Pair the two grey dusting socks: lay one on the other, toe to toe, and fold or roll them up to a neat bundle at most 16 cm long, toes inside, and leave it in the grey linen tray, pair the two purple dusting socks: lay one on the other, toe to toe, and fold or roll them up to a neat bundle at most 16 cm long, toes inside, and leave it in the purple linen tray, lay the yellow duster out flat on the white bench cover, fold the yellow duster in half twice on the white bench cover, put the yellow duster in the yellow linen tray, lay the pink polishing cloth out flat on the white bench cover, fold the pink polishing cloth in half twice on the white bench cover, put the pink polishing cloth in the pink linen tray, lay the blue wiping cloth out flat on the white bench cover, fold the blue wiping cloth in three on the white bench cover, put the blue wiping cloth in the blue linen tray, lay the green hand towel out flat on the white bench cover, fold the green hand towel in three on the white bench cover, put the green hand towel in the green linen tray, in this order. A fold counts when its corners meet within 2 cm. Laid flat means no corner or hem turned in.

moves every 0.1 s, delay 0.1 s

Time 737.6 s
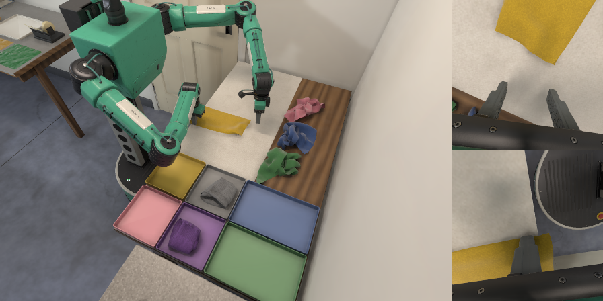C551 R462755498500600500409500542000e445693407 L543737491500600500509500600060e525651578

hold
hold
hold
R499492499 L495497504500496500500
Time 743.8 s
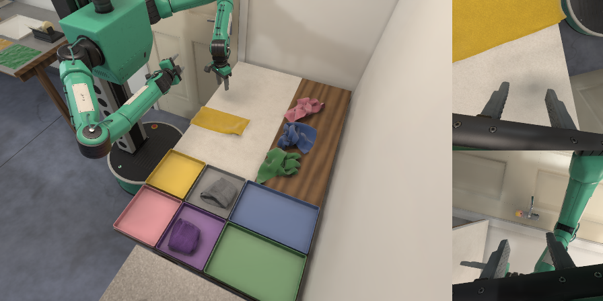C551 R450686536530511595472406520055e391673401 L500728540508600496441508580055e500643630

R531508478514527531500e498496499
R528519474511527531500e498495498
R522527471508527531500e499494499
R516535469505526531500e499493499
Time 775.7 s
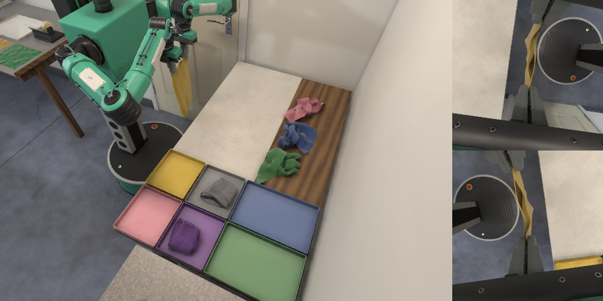C551 R444684510505599511591500458002e417650417 L455682534495599489410500543002e504655615

hold
R499499500
hold
hold
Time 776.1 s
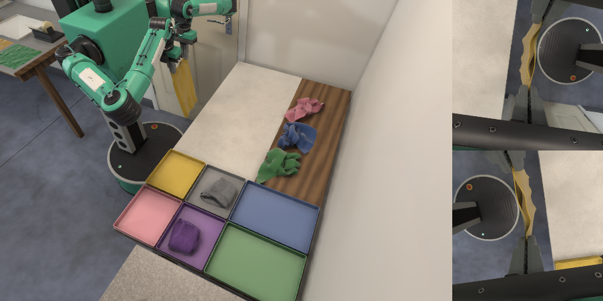C551 R444684510505599511591500458002e417650417 L455682534495599489410500543002e504655615

hold
hold
hold
hold
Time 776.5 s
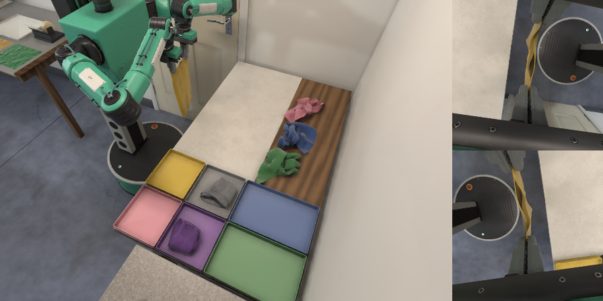C551 R444684510505599511591500458002e417650417 L455682534495599489410500543002e504655615

hold
hold
R499505500 L499505500
R500512500 L500512499
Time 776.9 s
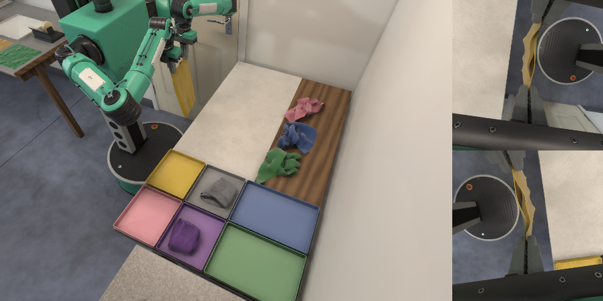C551 R444684510505599511591500458002e417650417 L455682534495599489410500543002e504656615

R501515500 L501515499
R501515499 L502515499
R502516498 L502516499
R503516497 L503517498
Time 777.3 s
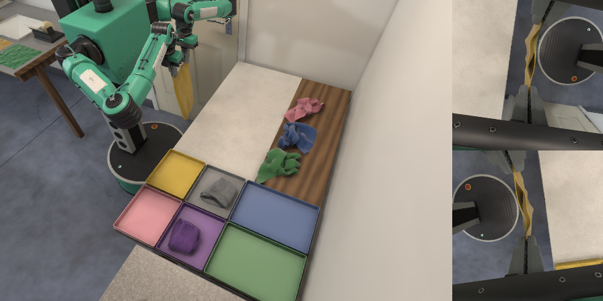C551 R445690510505599511591500458002e417654417 L456688533495599489410500543002e504659615

R506516496 L506517497
R509516495 L508516496
R512516495 L511515495
R513514494 L514514493
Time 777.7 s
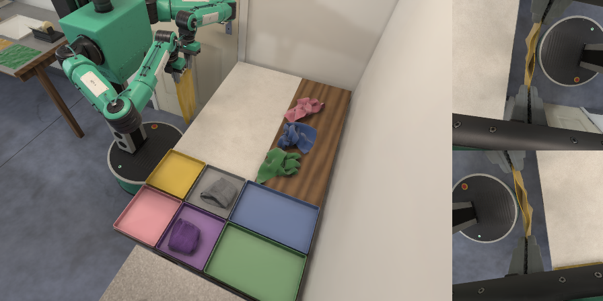C551 R448697508505599511591500458002e416658416 L459695532495599489410500543002e504664617

R515512492 L517512492
R518510490 L518510491
R519509490501500501500 L520508490500500501500
R520508491 L520507490
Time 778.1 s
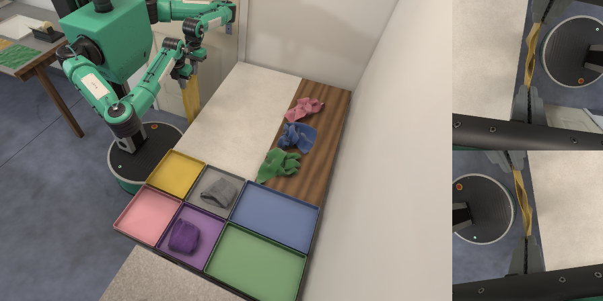C551 R455703505505599511591500458002e415662415 L466701529495599489410500543002e503668618

R521506491501500502500 L521506491501500502500
R522505491501500502500 L521506491501500502500
R522505490501500503500e503500502 L521505490501499503500
R521505490501500503500e503501502 L521505489501499503500
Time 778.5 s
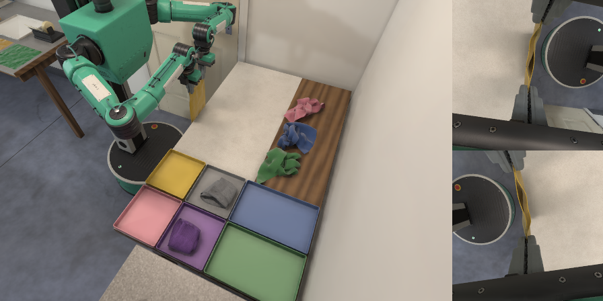C551 R465706500501599513591504458002e416664416 L476704524491599491410496543002e503670616

R521504489502500503500 L521505489502500503500
R522505489502500502500 L521505489502500502500
R521507489501500503500 L521506489501500503500
R520507490501500503500 L521507490501500503500
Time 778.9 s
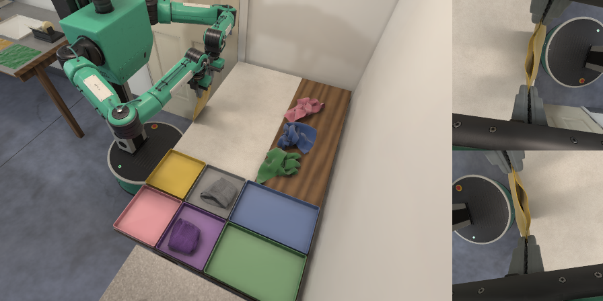C551 R473708496497599515590509458002e417666417 L484706520487599493410491542002e503671614

R520508491501500503500 L521508491501500503500
R520509491501500503500 L521509491501500503500
R520510490501501503500 L520510491502500503500
R520510490502501502500 L519511490502500502500
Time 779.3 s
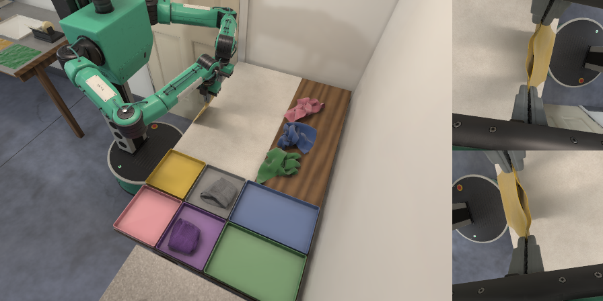C551 R482712492492598517590514459002e419668420 L494710516482598495410486542002e503673610

R519510490502500502500 L519510490501500502500
R518510490501500503500 L518509491501500502500e500501487
R517510491501500503500e510502510 L518510492501500503500e500500486
R517510492501500502500e509501510 L518510492501500502500
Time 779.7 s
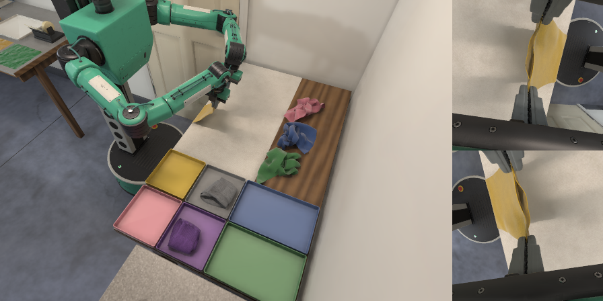C551 R491717488488597519589519458002e422670423 L502715512478597497411481542002e503675605

R517509491501500501500 L518510492501500502500
R516508492501500501500 L517509492501500501500
R515509492500500502500 L516508492501500501500
R515509493500500502500 L515507492501500501500
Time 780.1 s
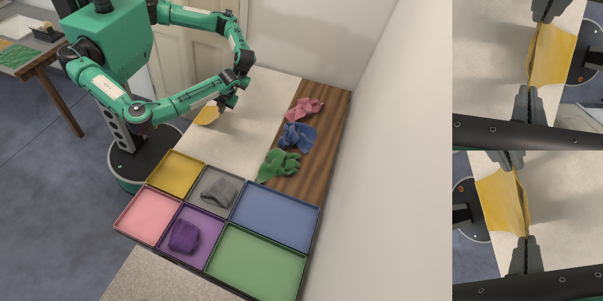C551 R498721484485597521588523459002e426671426 L510719508474597499412477541002e503675599

R514509494 L514507493
R514509493501500501500 L513508493500500501500
R513508494 L512507494500500501500
R512506494500500501500 L511507495501500501500
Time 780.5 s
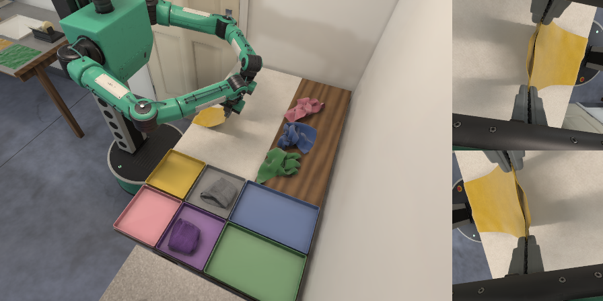C551 R506726481482596522588526459002e430673432 L517723504472596500413474541002e502676592

R511505495500500501500 L511506496501500501500
R510505495 L509505496
R506503497 L505502497
R501500499500500500500 L501500499500499500500
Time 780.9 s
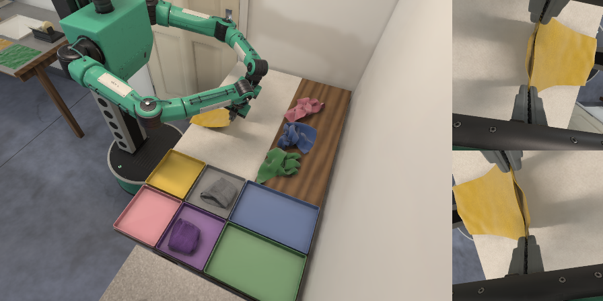C551 R510728479481596522587527459002e432674436 L522726503470595501413473541002e502676588

hold
L499499501500500500500
hold
hold
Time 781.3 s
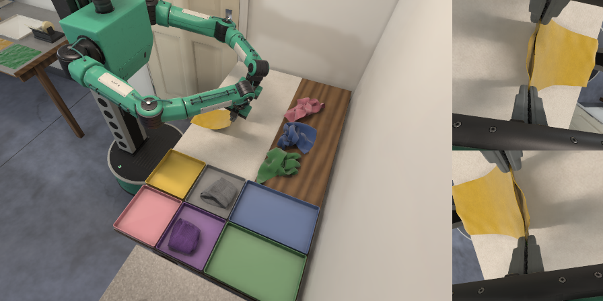C551 R511728479481596522587527459002e433674436 L522726502470595501413473541002e501676588

hold
hold
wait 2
R502499499 L502499498
R505500497 L505500497
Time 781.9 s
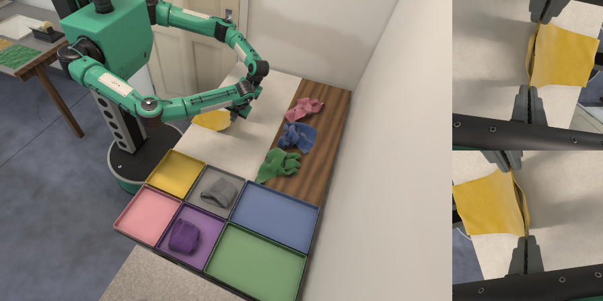C551 R511728479481596522587527459002e433674436 L522726502470595501413473541002e501676588

R508500496 L509501495
R509501496 L511502495
R508500496 L510501495
R506500496 L507500496
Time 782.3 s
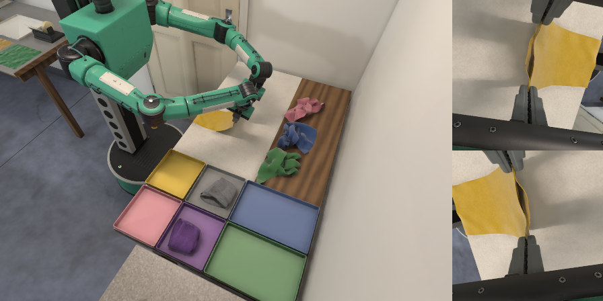C551 R514729477480595523587527460002e435673439 L526727501470595501413472541002e501676584

R503499498 L504499498
hold
hold
hold
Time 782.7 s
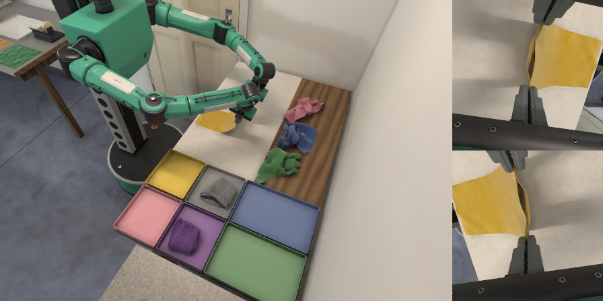C551 R516729476481596522587527460002e436673441 L528727499470595501413473541002e500675581

R495498501499500499500 L495498502499500499500
R491497503498500497500 L490497504499500497500
R487496506498500495500e491498485 L486495507498500496500
R485495507498500495500 L485494508498500495500
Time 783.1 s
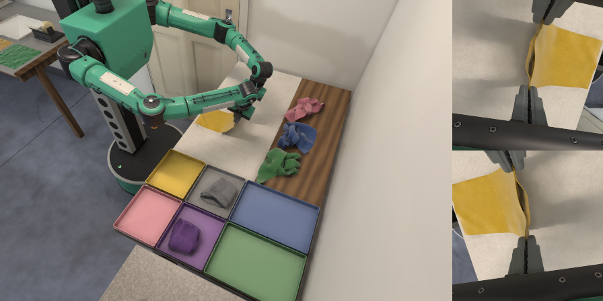C551 R514729477484596520588524459002e434673439 L526727500473596500412476541002e501676584

R483494508498500494500 L483493509497500494500
R482494509497500493500 L481493509497500493500
R480493510496500492500 L480492510496500493500e503498524
R478491511496500492500 L478492510496500492500
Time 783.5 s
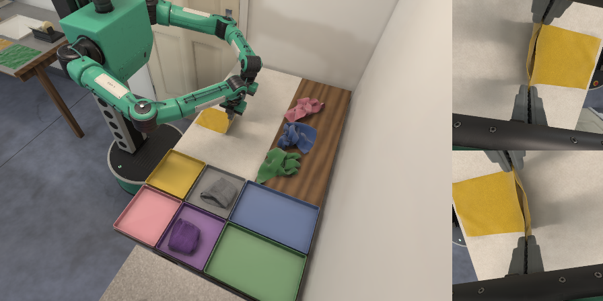C551 R508727480493598516590513458002e428672430 L519724504482598495410486542002e502676594

R477492511496500491500 L477493511496500491500
R477494511496500491500 L476494511495500491500
R477498510496500491500e487497486 L477498510495500491500
R479501509496500491500 L479502510496500491500
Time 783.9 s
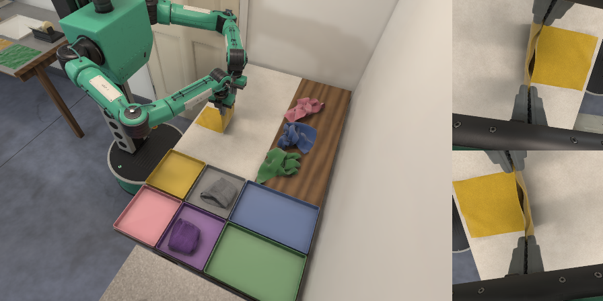C551 R498724485506599510591499458002e422671423 L510722508496599489409501542002e503676605

R481504508496500492500 L480506509497500492500
R483507508497500493500 L482508508496500493500
R485509507497500494500 L484510507497500494500
R487510506497500495500 L486510506497500495500
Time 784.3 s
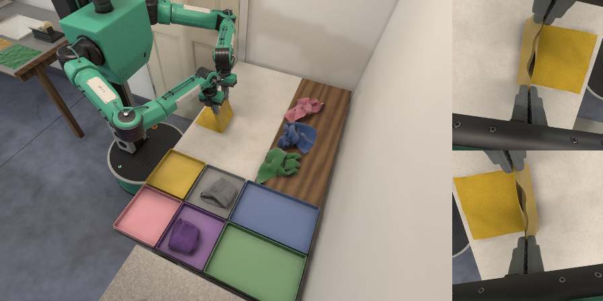C551 R490727488519598504589485458002e417672418 L502725512508598483410515542002e502678614

R489509505498500495500 L488509505498500495500
R491508504499500496500 L491507504498500496500
hold
L497501501
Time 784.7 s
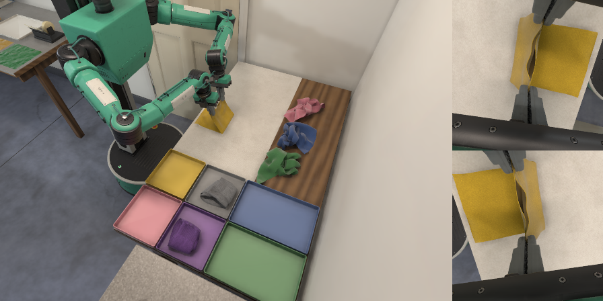C551 R487730490524597502589479458002e415674417 L498729513513597480411520541002e501680616

Le501497499
hold
hold
hold
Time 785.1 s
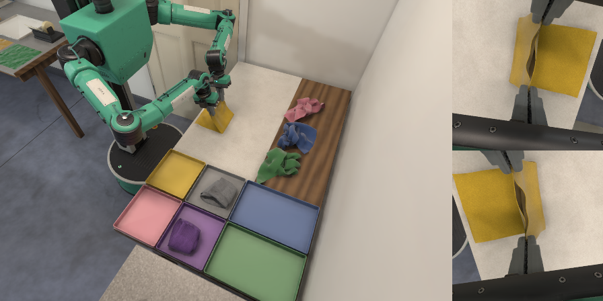C551 R487730490524597503589480458002e415674417 L498729514513597480411520541002e502680617

R498499501499500499500 L499498500500500499500
R497497501498500497500 L498496501499500497500
R496493501498500495500 L496493502498500496500
R495490502497500494500 L494491504497500494500
R493490504496500493500 L491491504497500492500
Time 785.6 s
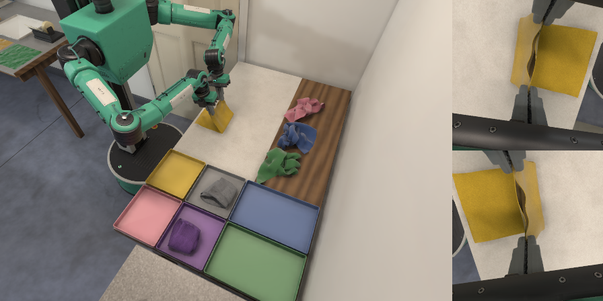C551 R486729490527596501588476459002e415673416 L497728514516596479412524541002e502679617

R491494506496500492500 L489494506496500492500
R489499507496500491500 L487499507496500492500
R487505508496500491500e499502500 L485505508496500491500
R486509508496500491500 L485508507496500491500
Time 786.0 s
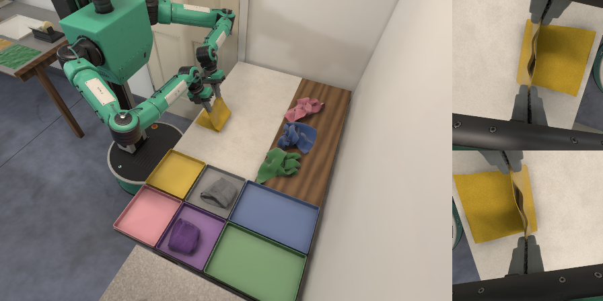C551 R482727493540592495584462461002e414673415 L493726516528592473416537539002e501680621

R487511507496500492500 L486510507496500491500
R488512507496500493500 L488511508497500492500
R491510506497500493500 L490511507497500493500
R492508504497500494500 L491510505497500494500
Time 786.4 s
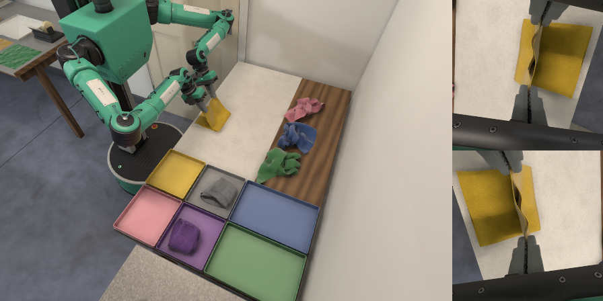C551 R478731495549587490579452463002e414676416 L488730519538587469421548537002e500683623

R493505503497500495500 L493507504497500495500
R494504503498500496500 L494505503498500496500
hold
hold
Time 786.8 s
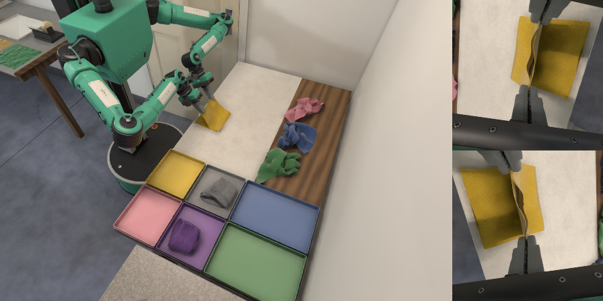C551 R475734497555582487575444465002e414679417 L485733521545582466425556535002e498687624

R499499500
hold
hold
R497502501499500498500 L497503501499500498500
R495506502498500497500 L495506502499500497500
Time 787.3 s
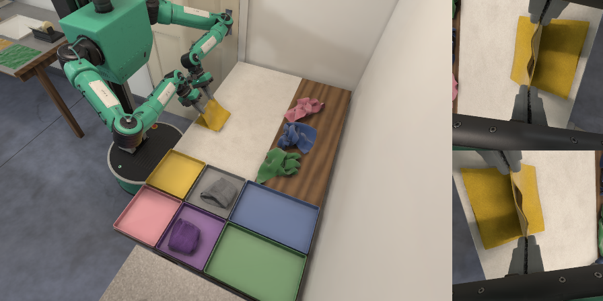C551 R475735497555582487575444465002e414679417 L485733521545582466425556535002e498687624

R493509503498500495500 L492510504498500495500
R493511503498500494500 L491511504497500494500
R492513503497500494500 L491514504497500494500
R491514503496500494500 L492515504497500493500
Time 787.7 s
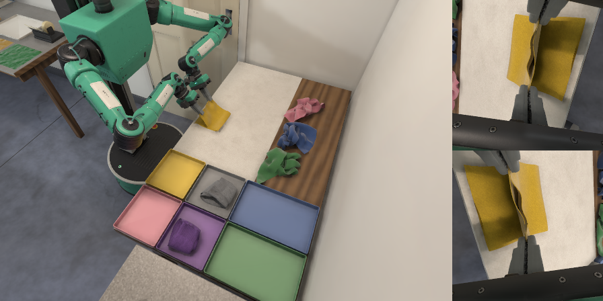C551 R473738498560578485571439466002e414683418 L482737522550578463428561533002e497691625

R492515503497500493500 L492516504497500493500
R493515504497500493500 L492516504497500493500
R493515503497500494500 L493516503497500494500
R494513503497500495500e501510505 L494515502498500495500e496510500
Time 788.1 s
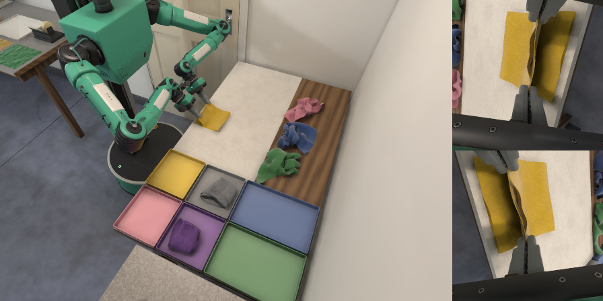C551 R470745499567572482565431469002e413689420 L479744524557572460434569530002e494697626

R495511502498500496500e501507504 L495512501498500496500e497507499
R496508502499500496500 L496508501498500497500
R497504501 L497504501
L498501500500500499500
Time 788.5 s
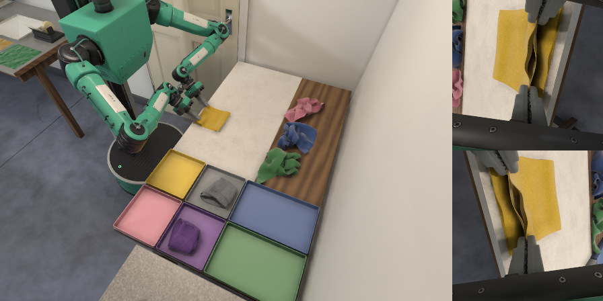C551 R468750500572566480560426471002e413693422 L478750524561567458439574528002e492702626

hold
hold
R497499501 L500499502
R495499502499500500500 L500499503
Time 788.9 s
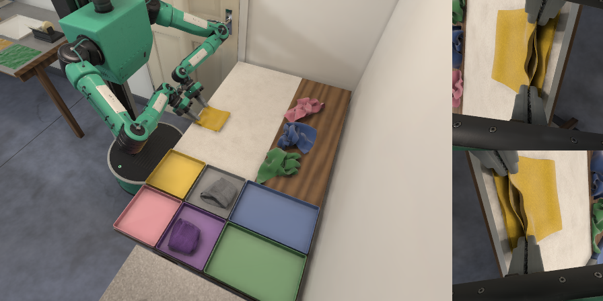C551 R468750500572566480560426471002e413694422 L477750524562567458439574528002e492702626

R495500502
R496500502500500500514 L499499501500500500514
R498498501500500500507 L500498500500500500507
R500496500500500500512 L501496499500500500506
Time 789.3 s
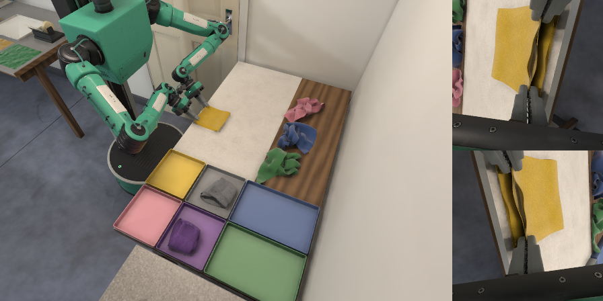C551 R467750501572566479560426472006e413694423 L478750525562567458439574528012e492701626

R501496499 L502495499
R501496499500500500514 L501496499500500500514
R499496500 L499496500
R495496502500500500504 L496495501500500499504
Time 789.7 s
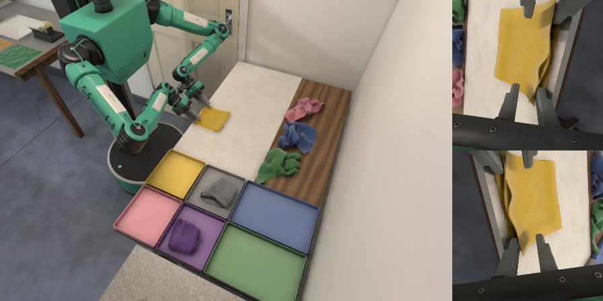C551 R467749501572566479561426472026e414693422 L478749525562567458439574528026e492701626

R492496503 L493495503
R490496504500500500504 L490496504500500500504
R487496506 L486496506
R484494508500500500506 L484494508500500500506
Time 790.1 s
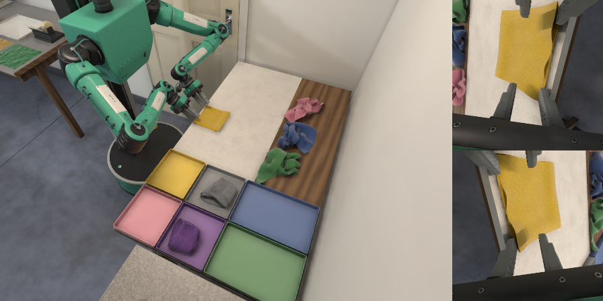C551 R465748502572566479561426472034e414694423 L476747526562566458439574528034e492701626

R484489508e505500504 L484489508
R485483507500500499506e507496504 L484484507500500500506
R489478505 L488479505e504495494
R491477503 L493477503e505491494
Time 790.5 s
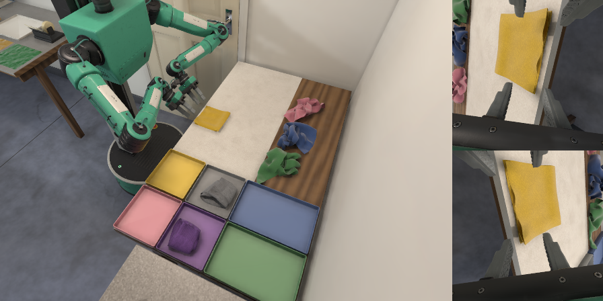C551 R459743505572566480560425472045e415694424 L470743529562566458439574528046e492703626

R495484502 L496484501
hold
hold
hold
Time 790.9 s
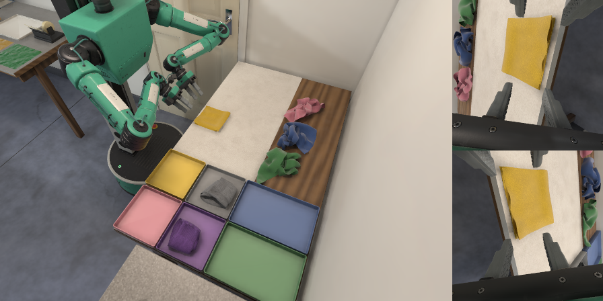C551 R456737506572566480560425472046e417692425 L468737530562567458439574528046e493700624

R506498497501500503503 L506498496501500502503
R513498494503500506497 L513498492503500505497
R520498491504500508500 L520499489504500508500
R524499489505500510495 L523500488505500510493
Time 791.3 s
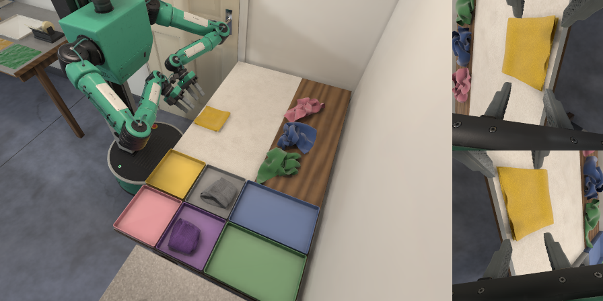C551 R460737504568571481564430470042e415689422 L472737527558571460436570530043e494697624

R528499488505500512500 L526500486505500512500
R530500487506500513500 L529499484506500513500e508480498
R533501487507500514500 L533500482506500514500e508480495
R536501485508500515497 L536501481507500515496
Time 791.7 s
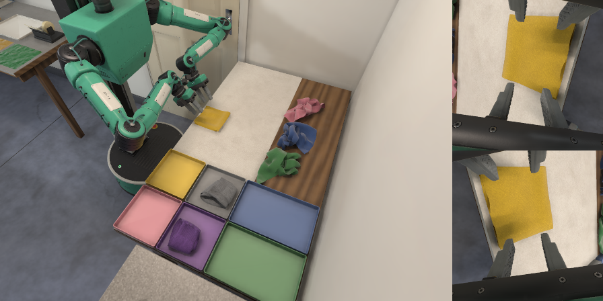C551 R471737500557581486574442466040e414685419 L482737522547581465426558535041e497692624

R537502483508500515507 L537503482507500516500
R537504482508500515500 L536504482507500516500
R536507482508500515500 L535506482507500516500
R534509483507500514496 L533508483507500515497
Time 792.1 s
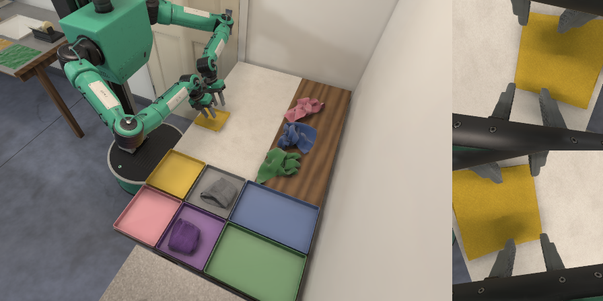C551 R487739493537593496585464460037e415680418 L498739514527593474415536539037e499686620

R532512484506500512500 L532510485506500513500
R530515484505500510497e514503514 L530513487504500509500
R524519487 L524517490502500505500
R517521490 L517521494501500501496
